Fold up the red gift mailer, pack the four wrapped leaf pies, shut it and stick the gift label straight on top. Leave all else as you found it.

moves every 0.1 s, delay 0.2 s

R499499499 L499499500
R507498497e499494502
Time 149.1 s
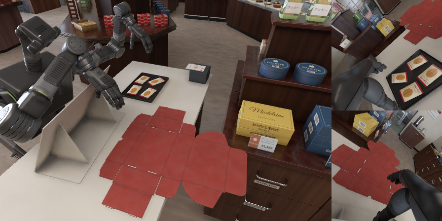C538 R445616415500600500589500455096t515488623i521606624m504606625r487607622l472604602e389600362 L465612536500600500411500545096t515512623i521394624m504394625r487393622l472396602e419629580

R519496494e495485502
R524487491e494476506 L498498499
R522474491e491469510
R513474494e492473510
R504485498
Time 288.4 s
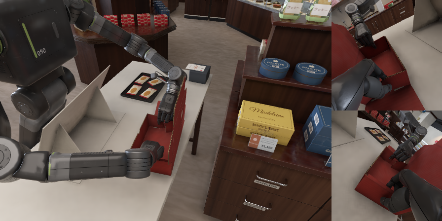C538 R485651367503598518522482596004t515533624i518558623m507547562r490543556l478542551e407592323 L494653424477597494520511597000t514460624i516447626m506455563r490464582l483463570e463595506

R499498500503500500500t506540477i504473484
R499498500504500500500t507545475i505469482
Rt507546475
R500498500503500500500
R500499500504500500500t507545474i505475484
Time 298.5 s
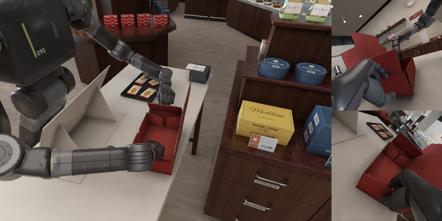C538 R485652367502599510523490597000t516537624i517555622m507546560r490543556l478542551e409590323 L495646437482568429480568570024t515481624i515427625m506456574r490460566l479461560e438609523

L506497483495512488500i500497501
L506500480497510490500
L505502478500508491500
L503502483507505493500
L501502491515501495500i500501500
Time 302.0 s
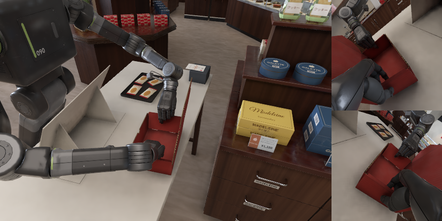C538 R485652367502599510523490597000t516537624i517555622m507546561r490543556l478542551e409590323 L498650423498600491524509597007t516470623i516440623m506456566r490458561l478459554e461596510

L502526505t501478493i502514495m500501501r499500498l500500499
L502525506t501476492i502513495m500502502r499499498l500500498
L502525506m500502501r500499498l500499498
Lt501479494i501508498m500502501r500499498l500499498
Lt501482495i501504499m500502501r500499498
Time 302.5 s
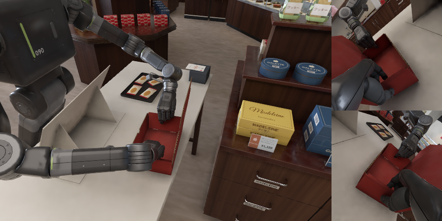C538 R485652367502599510523489597000t516537624i517555622m507546561r490543556l478542551e410590324 L498651423499600490524510597008t516472624i517444622m507453563r490458559l478459553e461597509

L502521507t501473490i502512495r500500499
L502515508499500503500t502469488i503516493m500502502l501500500
L503508508498500503500t502468488i503517493m500502503r500500501l501500501e497500505
L503502508t502468487i503518491r500500501
L503499508497499503500t503467486i503519490
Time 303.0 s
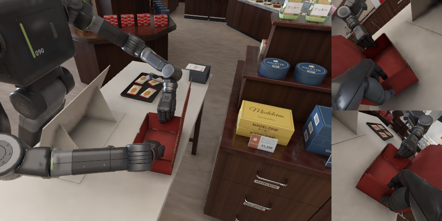C538 R485652367502599510523489597000t516537624i517555622m507546561r490543556l478542551e410591323 L498652423499600491525509597009t516472624i517445622m507453562r490457557l478458551e461596509

L502499506t503465485i503526487
Li505528485
L501500503498500501500t504465484i506530484
Lt504464483i506531482m500502501r500500499
L502500503t504463482
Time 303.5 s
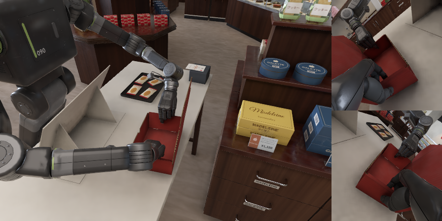C538 R486652367502599510522490597000t516537624i517555622m507546561r490543556l478542551e409590323 L498651424497599489524511596005t516468624i516443623m507453563r490457558l479458552e461596511

L502500504498499501500t504462482i506532481l500500499
Lt504461481i506533480
Lt505460480i507534479m500502500
L502500504499500501500t505460479i507535478
L502500504498500501500t505459478i508536477m500501500r500499499
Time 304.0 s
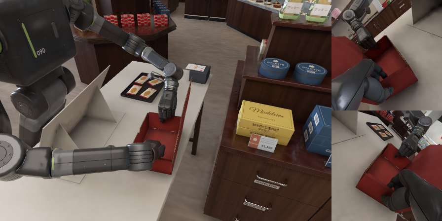C538 R486652367502599510522489597000t516537624i517555622m507546561r490543556l478542551e409590323 L499651424497599487524514596005t516468624i517443624m507454563r490458557l478458551e460596511

hold
hold
L501500501505499499500
L501501500511499498500
L501502499513500497500
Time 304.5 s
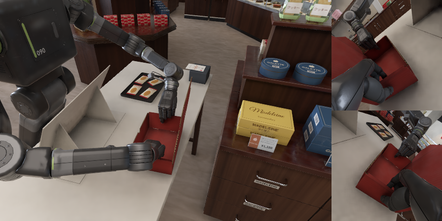C538 R486652367502599510522489597000t516537624i517555622m507546561r490543556l478542551e409590323 L499651424496599486524515596004t516467624i516443624m507453562r490457556l478458551e460596511

L500503498513500497500t505462479i508536476
L500505499
L500508500503500500500
L500510501
L500513501
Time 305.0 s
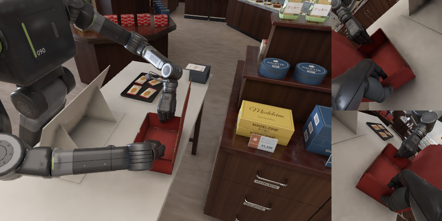C538 R486652367502599510522490597000t516537624i517555622m507546561r490543556l478542551e409590323 L499652425502600505524495597001t516465623i517445623m507454561r490457556l478458551e464593508

L500516501
L499519501t505461478i507531481
L499519502
hold
hold
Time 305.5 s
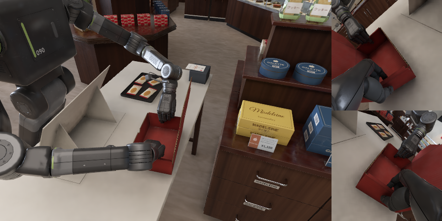C538 R486652367503599510523490597000t516537624i517555622m507546561r490543556l478542551e410590323 L499652424503600505524494597000t516466623i517448622m507454560r490457556l478458551e464593507

L500519503498500503500
L500520504496500503500
L500521504495500503500
L500522505495500503500
L501522506495500504500
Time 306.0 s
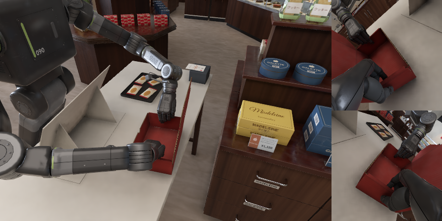C538 R486652367503599510523489597000t516537624i517555622m507546561r490543556l478542551e410590324 L499652424502600503524497597001t516467623i517449622m507454560r490457556l478458551e463594507

L501523506495499504500
hold
hold
L501517507496500504500
L501511507494500505500
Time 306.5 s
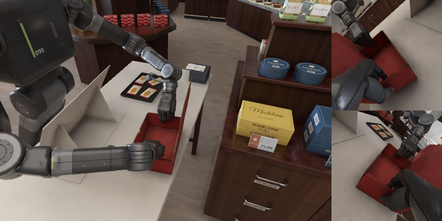C538 R486652367503599510523489597000t516537624i517555622m507546561r490543556l478542551e410590324 L499652424502600497524503597002t516469624i517450621m507454560r490457556l478458551e462595508

L501505507493500505500
L502499507493499504500
L502499506493499504500
L502499506493499503500
L502499505493499503500
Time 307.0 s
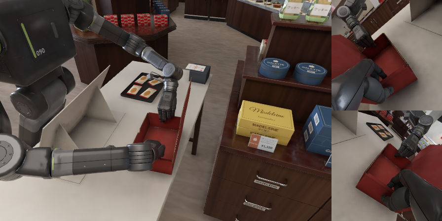C538 R486652367502599510522489597000t516537624i517555622m507546561r490543556l478542551e409590323 L499651424499600491525509597002t516468624i517449622m507453562r490457556l478458551e461596510

L502500505494499503500
L502504504
L502508504499499501500
L502513504
L502517504501500501500e500502498
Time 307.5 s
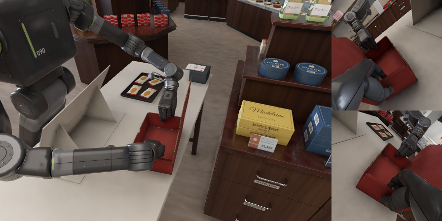C538 R486652367503599510522489597000t516537624i517555622m507546561r490543556l478542551e409590323 L498651424496599484524516596002t516468624i517449622m507452563r490457556l478458551e459597511

L502521505502500502500
L502524505502499502500
L502525505
hold
hold
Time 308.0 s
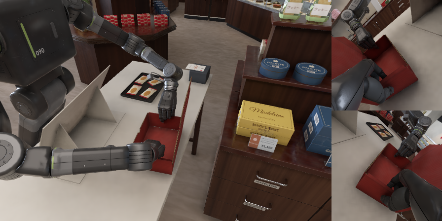C538 R486652367503599510523489597000t516537624i517555622m507546561r490543556l478542551e410591324 L499651424499599487525513596002t516468624i517450622m507453561r490457556l478458551e461596511

L502525506t504460479i505523484
L502526506500500503500t504462481i505521486
L502526505501500503500t503463483i504520488
L502527505502499504500t503464484i504519489
L501527505501499504500t503465484i504518489
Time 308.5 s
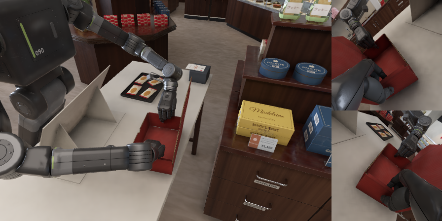C538 R486652367503599510523489597000t516538624i517555622m507546561r490543556l478542551e410591324 L499652424500599489525511596002t517469624i517451621m507453561r490457556l478458551e461596510

R503501500500500500500 L503502500500500500500
hold
hold
hold
R498502501
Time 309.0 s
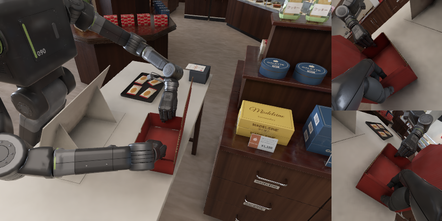C538 R487652367502599510523490597000t516538624i517555623m507546561r490543556l478542551e410590323 L500652424501600492525507597001t517467624i517450622m507454561r490457556l478458551e462595510

Lt502470487i503516491
L499502500497500502500t501477492i502510495
L499502501496500503500t501481494i501506497
L500502501496499503500t500485495i500503498
L500503502497499503500t500487496i500501499
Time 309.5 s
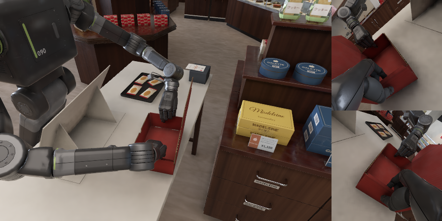C538 R487652367503599510523490597000t516538624i517555623m507546562r490543556l478542551e410590323 L500651424500600490525510596002t516468624i518449622m507453562r490457556l478458551e461595510

L500503502497499503500t500489497i500501500
L500504502497500503500t501490498i500501500
L500507502t501491498i500501500
L500511502
L500514502t501491498i500501500
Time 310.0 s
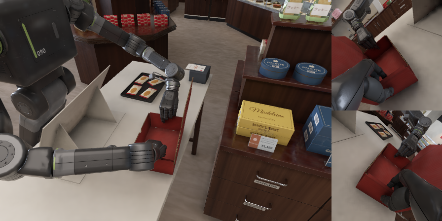C538 R487652367503599510523490597000t516538624i517555623m507546562r490543556l478542551e410590323 L500651424496599486524515596005t516470625i517446623m507453562r490457556l478458551e461596510

L500518502501499501500t500490497i500499500
L500521503
L500523503t500489498
L500523504501500502500t500489498m500501504
Li500501500r499500500
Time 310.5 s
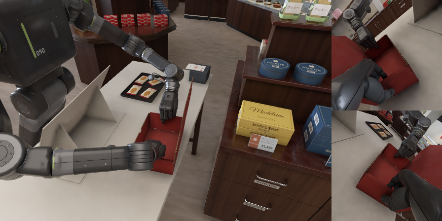C538 R487652367503599510523490597000t516538624i517556623m507546562r490543556l478542551e410590324 L500652423498599486523514596009t516472625i516443624m507454559r490457556l478458551e460597510

hold
Lr500501501
Ll500500501
Lm499501505
Lt501483496i501504499m499501506r500500501
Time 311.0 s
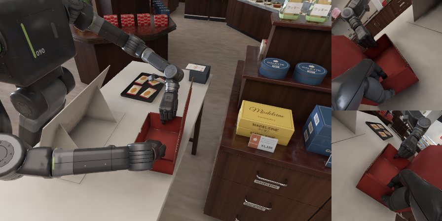C538 R486652367503599510523489597000t516538624i517556623m507546562r490543556l478542551e410591324 L500653423498599487524513596010t515474625i516443624m507454559r490458557l478458551e461597509

L500515505499500503500t502470489i503517492r500500501l501501501
L501510505t505456480i506529483
L500505504498500503500t506452475i507533479m500501504r500500499l501500500
L500501504t506452475i507533479l500499499
L500500503497499503500m500501503r500499498
L500500502496499503500l500499499
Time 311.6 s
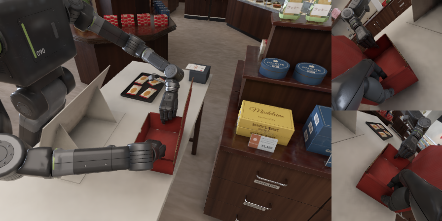C538 R486652367503599510523489597000t516538624i517556623m507546562r490543556l478542551e410591323 L500652424498599486524514596007t515472625i517445623m507454560r490458558l479459553e460597510

L499500503495500503500i507530480m500501502
L499500503495500503500
L499499503495500503500
L499499503495500502500
L499498503495500502500t507451473i506528481
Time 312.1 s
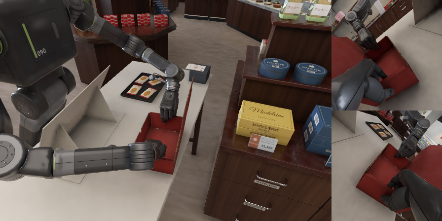C538 R487652368503599510523489597000t516538624i517556623m507546562r490543556l478542551e410591323 L500652424496598482523519595006t515472625i517448622m507453561r490457556l478458551e459598510

R498502499500500501500 L499498503496500503500
L500498502496499502500
Ri506470481
hold
hold
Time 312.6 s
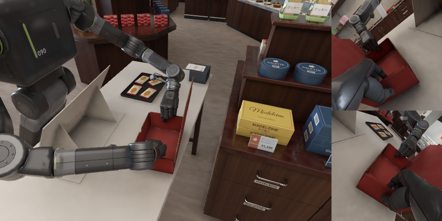C538 R487652368503599510522490597000t516538624i517556623m507546562r490543556l478542551e410590323 L500651424494597477523523594006t515472625i517448622m507453562r490457556l478458551e458598511

hold
hold
hold
L499498500499500501500
hold
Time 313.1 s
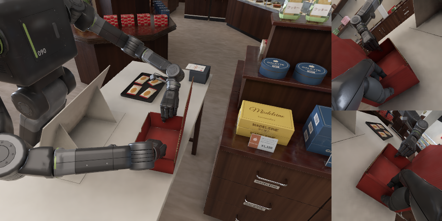C538 R487652368503599510522490597000t516538624i517556623m507546562r490543556l478542551e410590323 L500651425494597476523524594004t515470625i517449622m507453561r490457556l478458551e458599511

Lt507455476i505524485
L499502499500500501500t506458479i504521487
L498505499502500500500t506461481i504518489
L498508499504500500500t505463483i503517491
L498512499505500500500t505464483i503516491
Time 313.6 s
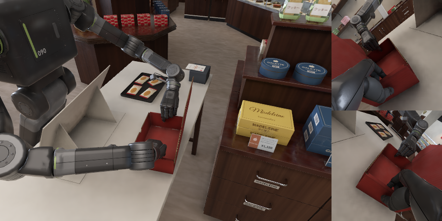C538 R487652368503599510523490597000t516538624i517556623m507546562r490543556l478542551e410590323 L500652425494597477523524594003t515470624i518451622m507453562r490457556l478458551e458599511

L498515499505500500500t505465484i503515492
L498519500505500500500t503466485i503517490
L498519500504500501500t503467486i503516491
L498519501
hold
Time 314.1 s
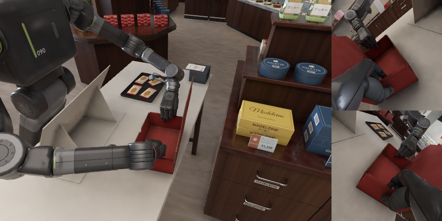C538 R487652368503599510523490597000t515538624i517556623m507546562r490543556l478542551e410590324 L500652424498599485523515596002t516469624i518451621m507454560r490457556l478458551e460597510

hold
Li503515492
L498516501
L498510500e500500499
R500502499 L499505500500501502500
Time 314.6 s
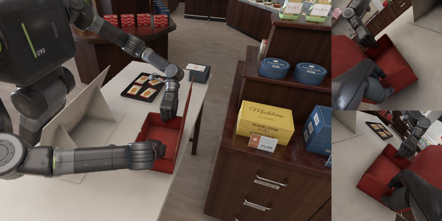C538 R487652368503599510523490597000t515538624i517556623m507546562r490543556l478542551e410590324 L500652424498599486523514596002t516469624i517450621m507454560r490457556l478458551e460597510

R500502499500502501500 L503504500500503502500
R501502500500504500500 L508504499499504501500
R501502501501505500500 L511504499499504501500t503469487i503517491
R501502502501505501500 L511504499500504501500
R500502502501504501500 L511504500500505501500
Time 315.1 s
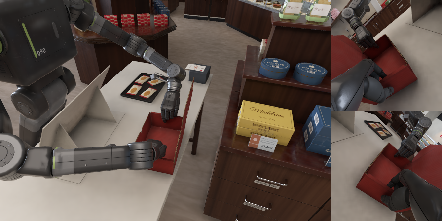C538 R487652368503600510525490596000t515538624i517556623m507546562r490543556l478542551e409590323 L502652424496599487526514595001t515468624i517449622m507454561r490457556l478458551e462596508

R500502503500504500500 L509504500500504501500
L505504501500502500500
L501504501500501500500
hold
Rt507540476
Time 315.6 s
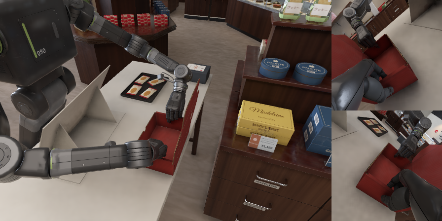C538 R488652368504599509532490594000t516538624i517556623m507546562r490543556l478542551e408591322 L507652424495599487533514594001t515468624i518449622m507454561r490457556l478458551e465594502

Rt504528487i504479489 Lt502480493i502512494m500501501
Rt501507498i501495498m500500501 Lt500495499i500503499m500500501
Rt500499500i500501500 Lt500501500i499499500
Rt500499500i501501500 Lt500501500i499499500
Rt500499499i500502500 Lt500501500i500498500m500500501
Rt500499499i500502500 Lt500502499i500498500
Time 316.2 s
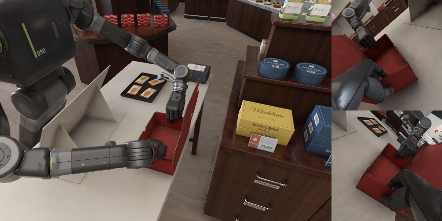C538 R488652368504599510532490594000t516536624i517557623m507546562r490543556l478542551e408591322 L507652424495599487533514593004t515470625i518448623m507453561r490457556l478458551e465594502

Rt500491500i499509501m500500502r500498502l501499502 Lt500506499i499490501m500500504r500501502l500501501
Rt500482500i499516502m500498508r500499503l501498503 Lt500512499i498482502m500502506r500500504l501502505
Rt500486501i499514502m499498511r500498507l501498506 Lt500509500i498484502m499505511r500501505l500501503
Rt500493500m499499513r500500504l500500504 Li498490502m499502511r500501503l500502505
Ri499501500m499500511r500500504l500500502 Lt500500501i499496501m499500515r500503504l500501504
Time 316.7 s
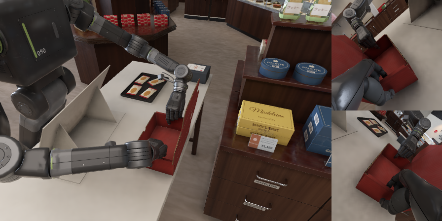C538 R488652369504599510532489594015t515526624i516568624m507545563r490542558l478541553e408591322 L507652424495599486533514593017t515477624i517437624m507454562r490458558l478459553e465594502

Rm500502511r500500502l500500502 Lm499498515l501501503
Rm500503511r500500502 Li500499500m500498515r500501503l501500502
Rm500502510r500500502 Lm500496514
R500504500m499503510l501500501 L498507499m500495514l500500501
R500496500m499503510r500499501 L498499498m499494514r500499501
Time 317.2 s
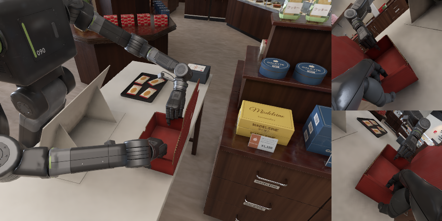C538 R488650369505599510532489594024t515519624i515574625m507542572r490541564l478540558e408591322 L507651424496599486532515593023t515481625i515426626m506459571r490460565l479461559e465594503

R499486499 L498489498
R498476497r500499501l500499501 L498476499m499496509
R497468495m500501497 L499463500m500500496
R497465494m500501495 L498459501m500502491
R496467490e499484489 L498464502m500502491
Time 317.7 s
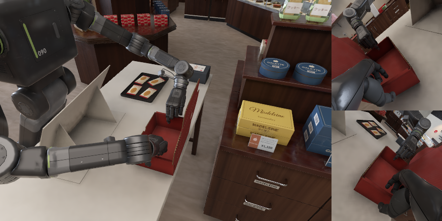C538 R488645368503599510532490594026t515519624i515574625m506545582r490540566l479539559e407589320 L507646424495599487533514593026t515481625i515426626m506454585r490459566l479461560e466592504

R493477478m500499498e493486487 L499480501m500502496
R488486466m500499498e486490485 Lm500501498
R486491461e483491485
R487492465m500499498
R492495480
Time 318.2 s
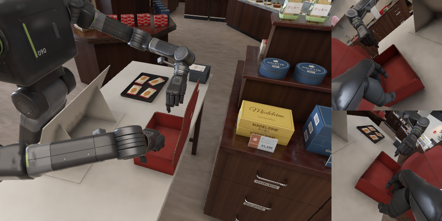C538 R485631359504599510532490594026t515519624i515574625m506545577r490540566l478539560e403582313 L507632424495599487533514593025t515481625i515426626m506456575r490459566l479461560e467588507

R496498495m500499499
R499499501
L499499501
hold
hold
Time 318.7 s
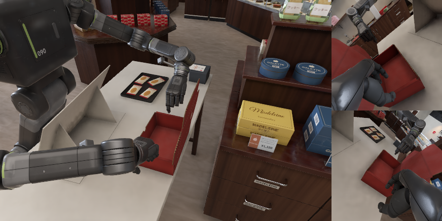C538 R481630349504599510532489594025t515519624i515574625m506544575r490540566l478539560e398579310 L507632424495599487533514593025t515481625i515426626m506456574r490459566l479461560e468588507

L498498501
L497498501
L497498501
hold
hold
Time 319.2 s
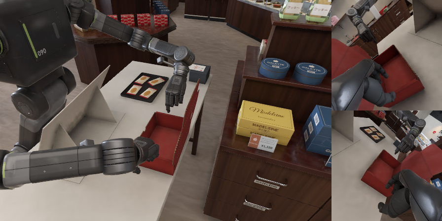C538 R481630349503599510532490594025t515519624i515574625m506544575r490540566l478539560e399579310 L506632424495599487533514593025t515481625i515426626m506456574r490459566l479461560e467588508

hold
Lt500501500i500498500m500500501
Lt499508501i501491501m500499511
Lt499519501i504481501m499490532
Lt500526499i504478500m498461546
Lt501523498i506480498m501441536
Li505488497m502456515
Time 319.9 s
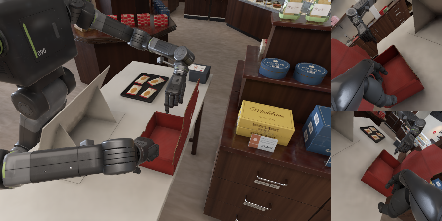C538 R481630349503599510532490594025t515519624i515574625m506544575r490540566l478539560e399579310 L506632424495599487533514593048t515494626i518410627m505452600r490459566l479461560e467588508

Lm502474501
hold
hold
L498491513500492500500t499495501i500510501m500508500
L496483526501485499500t499489501i500516501m500512500e489491537
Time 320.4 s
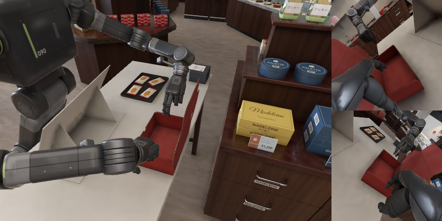C538 R481630349503599510532490594025t515519624i515574625m506544575r490540566l478539560e399579310 L506632424495599487533514593096t516512623i523394624m506394625r490459566l479461560e467588508

L494481533501481499500t500485501i500515501m500512500e485487545
R498498502500500500500 L492484532501481499500t500487500i500506500m500512500
L492487531502482499500t500495500i500504500m500505500
L491489532502481500500t500496500m500505500
L490492532501481500500t500495500i500504500m500501500l500500499
